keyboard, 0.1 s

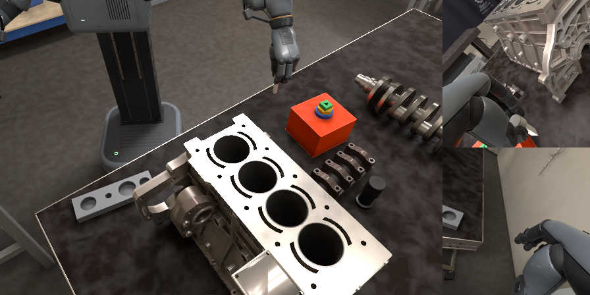R -587 621 618, 0 100 0, 10 0 -100, 96, tips 17 -13 122, 29 106 123, 6 107 125, -18 107 121. L 183 621 783, 1 100 1, -29 -1 96, 10, tips 17 -33 123, 25 -61 125, 6 -58 124, -14 -43 56. Camera 1568, 2 77 63, 100 -3 0

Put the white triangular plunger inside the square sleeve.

L> d24 f2 w2 q2 x10 index 0 1 0
